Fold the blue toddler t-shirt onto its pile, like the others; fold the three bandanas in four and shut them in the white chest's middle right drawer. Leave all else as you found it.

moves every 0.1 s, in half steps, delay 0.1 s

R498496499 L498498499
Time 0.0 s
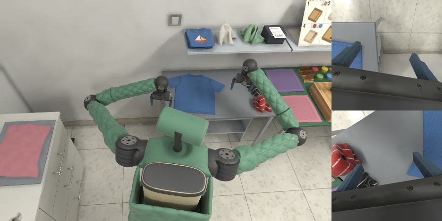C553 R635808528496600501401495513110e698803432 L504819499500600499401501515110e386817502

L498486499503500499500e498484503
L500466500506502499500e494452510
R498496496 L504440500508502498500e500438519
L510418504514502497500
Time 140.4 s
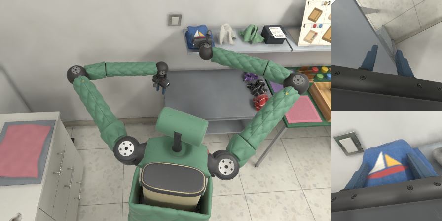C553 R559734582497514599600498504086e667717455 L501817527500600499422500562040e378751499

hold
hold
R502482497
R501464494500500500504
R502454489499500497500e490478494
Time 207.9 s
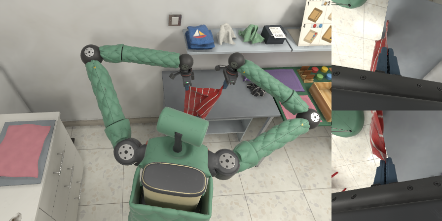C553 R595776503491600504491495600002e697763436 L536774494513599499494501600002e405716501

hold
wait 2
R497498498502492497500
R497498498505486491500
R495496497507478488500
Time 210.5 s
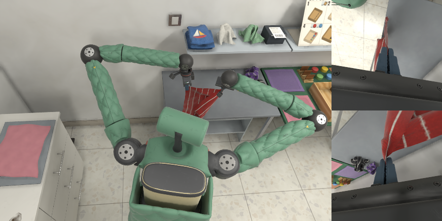C553 R595776503506585553403492524002e701756427 L536774494513599499494501600002e405716501

R497496501518466502500
R498498499518466502500
R498498499515466502500
R499498497515466502500
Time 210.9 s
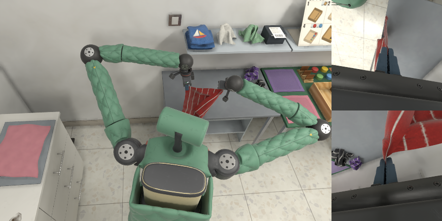C553 R595776504491578562401490499002e705763417 L536774494513599499494501600002e405716501

R499496497516468501500
R499496497518468502500
R499496497518468502500
R501498498516466501500
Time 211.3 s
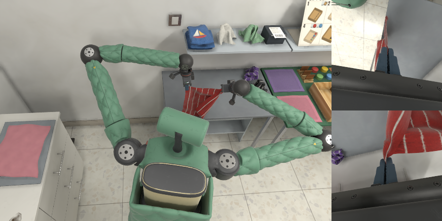C553 R595776504475570567404491473002e709769404 L536774494513599499494501600002e404716501

R502496497516466501500
R500498496515466502500
R500496496515468502500
R502496497512474500500
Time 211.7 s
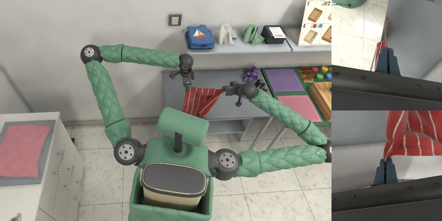C553 R596776504457562566414495449002e712773391 L536774494513599499494501600002e404716501

R502498497509482501500
R499498497504490500500
hold
hold
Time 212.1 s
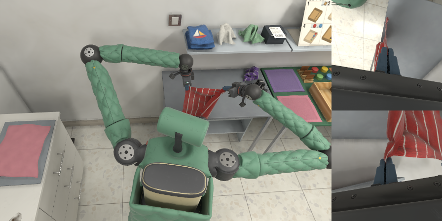C553 R596776504447557563423498437002e712775385 L536774494513599499494501600002e404716501

hold
hold
hold
R498498499500508500500
R497498501498516499500
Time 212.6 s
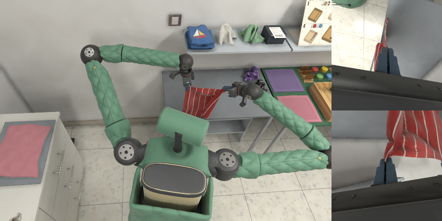C553 R596776504447557563423498437002e712775385 L536774494513599499494501600002e404716501

R496496500495524497500
R496496500492532498500
R496496502494536499500e495486546
R498498503494536499500
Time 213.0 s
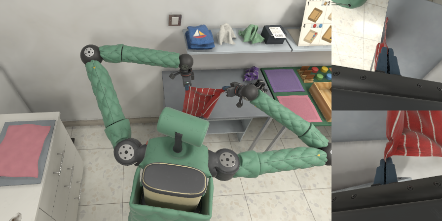C553 R596776504459560569413497451002e712774390 L536774494513599499494501600002e404716501

R499496502494536499500
R498498499492536498500
R498498499492536498500
R498496499494536499500
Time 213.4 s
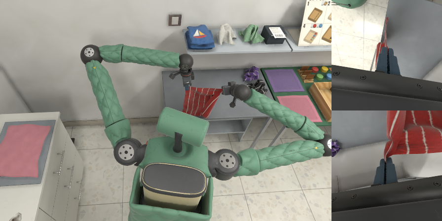C553 R596777504479563574403495476002e710770402 L536774494513599499494501600002e404716501

R498496499494536499500
R499498497494534499500
R499498497492536498500
R499496497492536498500e475476567
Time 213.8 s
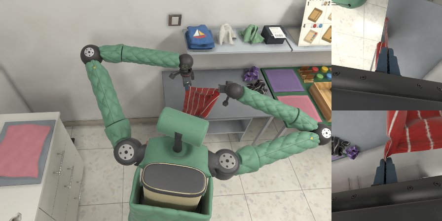C553 R596777504498567574400495502002e706767416 L536774494513599499494501600002e405716501

R499496497492534498500
R500496496493536500500
R500496496493536500500
R502498497492536498500e471464550
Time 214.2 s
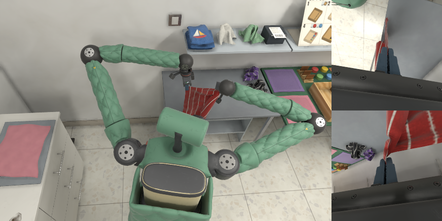C553 R597776504517571568404496529002e700761429 L536774494513599499494501600002e405716501

R500498496494536499500e474450538
R500496496494536501500e478450529
R500498496495536504500e475454525
R500496496498536503500e477454521
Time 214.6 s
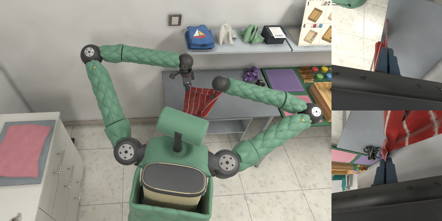C553 R597777503534574558415498553002e695751437 L536774494513599499494501600002e405716501

R499496497498534503500e474452519
R501496498497534505500e477454514
R500496500497536505500e477454514
R500496500498536503500e474454515
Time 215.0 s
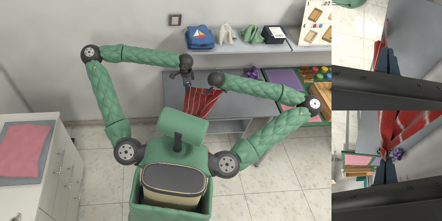C553 R598777503545577545432496574002e689740440 L536774494513599499494501600002e405716501

R498496499496534502500e475454513
R498496499497534505500e473454509
R500496500497536505500e472452507
R500498500497536505500e472456507
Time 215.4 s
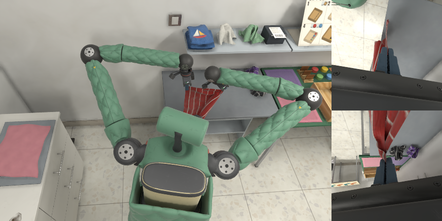C553 R598776503553579530454496589002e684729442 L536774494513599499494501600002e405716501

R497498501498536503500e472454507
R499496502498534503500e472454504
R499494502498528503500e476466504
R498496499498520503500e485480505
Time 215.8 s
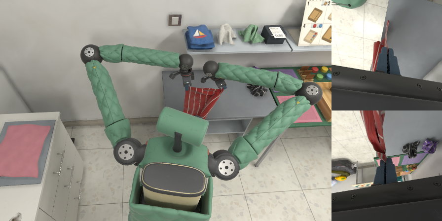C553 R598777504556582514479497598002e678718442 L536774494513599499494501600002e405716501

R499498497499510502500
hold
L499498497
R497496498
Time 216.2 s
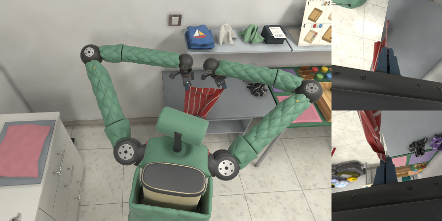C553 R598777504556583508489498599002e677715441 L536774494513599499494501600002e405716501

hold
hold
hold
hold
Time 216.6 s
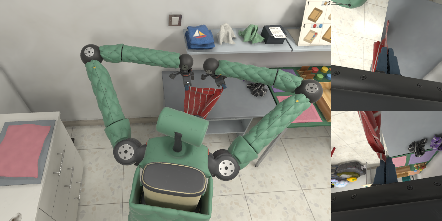C553 R598776504556583508489498599002e676715441 L536774494513599499494501600002e405716501

hold
hold
R493504489501500506500e501500498 L492504490502500501500
R486512477501500514500e506496487 L488514481501500503500
